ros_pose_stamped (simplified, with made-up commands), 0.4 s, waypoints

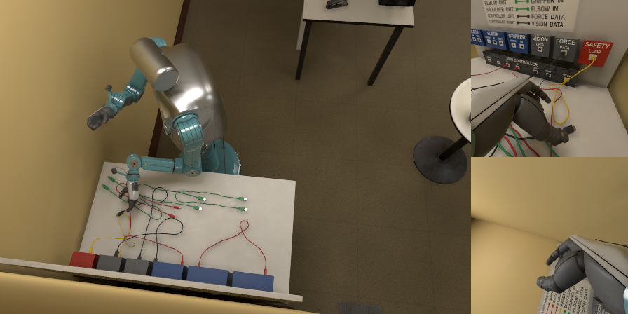R 372 107 525, -14 81 58, 99 17 0, 17, tips 15 24 125, 15 70 125, 7 43 74. L 469 300 95, 69 13 -71, 19 -98 0, 46, tips 16 -3 125, 15 -85 126, 6 -44 74. Base. Camera 79 959 1781, -11 -36 -92, -92 39 -4
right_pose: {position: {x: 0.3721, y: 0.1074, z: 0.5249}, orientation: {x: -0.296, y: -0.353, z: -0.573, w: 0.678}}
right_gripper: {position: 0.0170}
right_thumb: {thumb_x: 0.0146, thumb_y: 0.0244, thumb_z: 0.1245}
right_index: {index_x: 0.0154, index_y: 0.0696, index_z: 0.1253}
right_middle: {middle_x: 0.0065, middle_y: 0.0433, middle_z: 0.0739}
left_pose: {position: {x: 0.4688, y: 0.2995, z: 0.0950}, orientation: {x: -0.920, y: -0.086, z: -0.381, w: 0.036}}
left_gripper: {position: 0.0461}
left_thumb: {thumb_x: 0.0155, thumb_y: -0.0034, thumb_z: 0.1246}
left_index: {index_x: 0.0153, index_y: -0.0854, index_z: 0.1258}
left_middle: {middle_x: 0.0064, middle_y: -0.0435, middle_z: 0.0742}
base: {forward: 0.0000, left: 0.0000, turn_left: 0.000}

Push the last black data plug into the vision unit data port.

right_pose: {position: {x: 0.3721, y: 0.1074, z: 0.5254}, orientation: {x: -0.296, y: -0.353, z: -0.572, w: 0.678}}
right_gripper: {position: 0.0171}
right_thumb: {thumb_x: 0.0148, thumb_y: 0.0244, thumb_z: 0.1246}
right_index: {index_x: 0.0154, index_y: 0.0693, index_z: 0.1253}
right_middle: {middle_x: 0.0065, middle_y: 0.0433, middle_z: 0.0735}
left_pose: {position: {x: 0.4763, y: 0.2973, z: 0.0785}, orientation: {x: -0.920, y: -0.086, z: -0.382, w: 0.035}}
left_gripper: {position: 0.0237}
left_thumb: {thumb_x: 0.0154, thumb_y: -0.0203, thumb_z: 0.1246}
left_index: {index_x: 0.0153, index_y: -0.0736, index_z: 0.1256}
left_middle: {middle_x: 0.0064, middle_y: -0.0436, middle_z: 0.0737}
base: {forward: -0.0002, left: 0.0001, turn_left: 0.000}
